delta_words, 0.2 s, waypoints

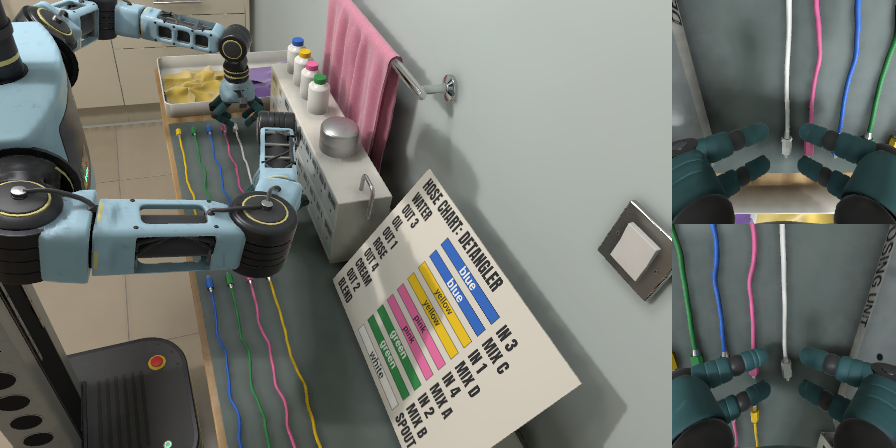R -54 759 791, -1 100 0, 92 1 39, 26, tips 18 -21 109, 19 21 109, -19 22 109, -19 -21 109. L -174 764 1127, 0 100 -1, -95 0 -30, 25, tips 19 21 110, 19 -21 109, -19 -21 109, -19 21 109. Base. Camera 1590, 7 69 72, 99 -10 0

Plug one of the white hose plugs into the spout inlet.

R right 1 down 7 near 1 tipaway 1 ccw 2 open 1t500500500i500500500m500499500r500500500 L left 2 down 6 tipnear 1 cw 1 close 1t500501500i500500500m500499500r500500500 B500500500
